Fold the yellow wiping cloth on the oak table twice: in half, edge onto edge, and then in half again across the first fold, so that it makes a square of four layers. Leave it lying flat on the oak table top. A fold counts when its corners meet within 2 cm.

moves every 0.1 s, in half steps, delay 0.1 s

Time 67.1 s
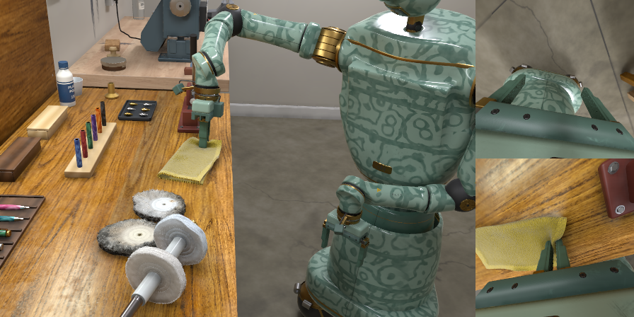C526 R484634538497599486519514597008e498564616 L587714529500600500427500569110e659654524

R500498500
R500492500
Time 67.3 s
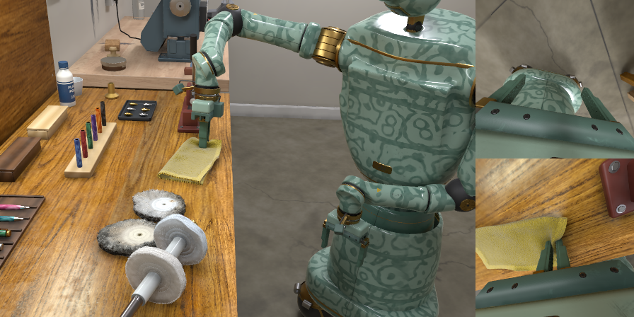C526 R484634538497599486519514597008e498564616 L587714529500600500427500569110e659654524

R499478494
R498462486502500499500
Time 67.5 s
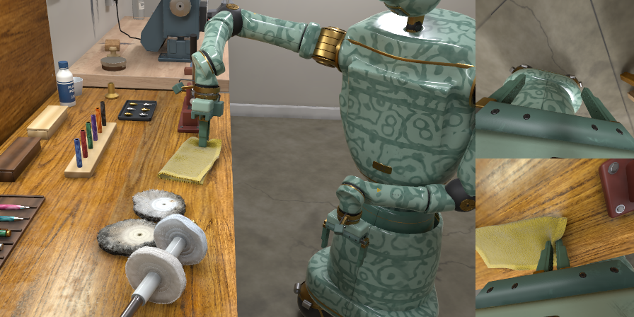C526 R484633538497599486519514597008e498564616 L587714529500600500427500569110e659654524

R496446471
R494438457503500501500
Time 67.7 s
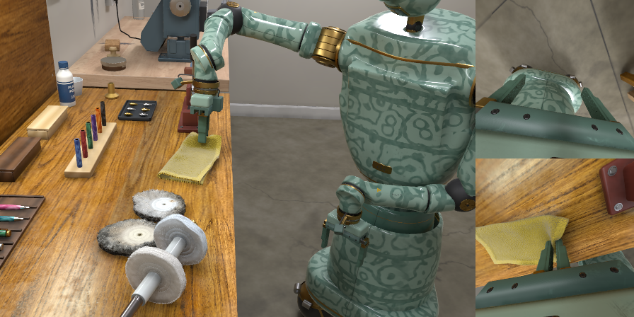C526 R483628536498599487519513597008e498562614 L587714529500600500427500569110e659654524

R491442442504500500500
R489452432
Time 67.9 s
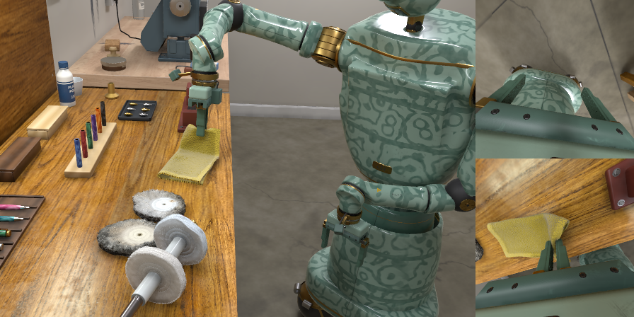C526 R482621530497599488519512597008e498559609 L587714529500600500427500569110e659654524

R486470425502500499500
R485490423504500500500
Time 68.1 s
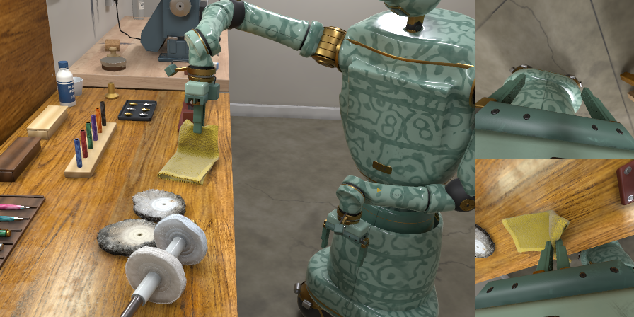C526 R481617522498599489519511598008e497555601 L587714529500600500427500569110e659654524

R487514423
R488532426502500499500
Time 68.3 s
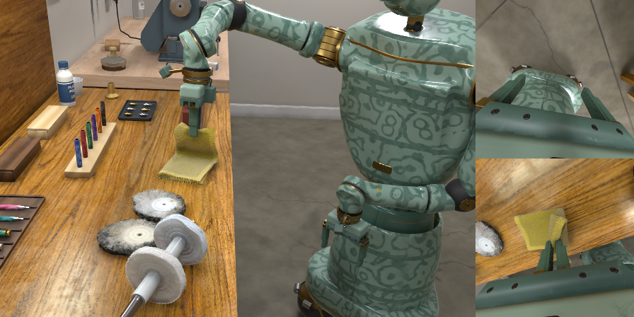C526 R479616514498600491519509598008e498554591 L587714529500600500427500569110e659654524

R489546441
R492552458501502502500
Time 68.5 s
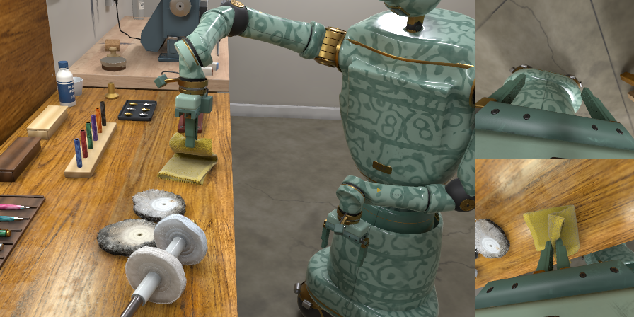C526 R478621506499600492519508598008e499556581 L587714529500600500427500569110e659654524

R495546474501500502500
R495536485501500502500
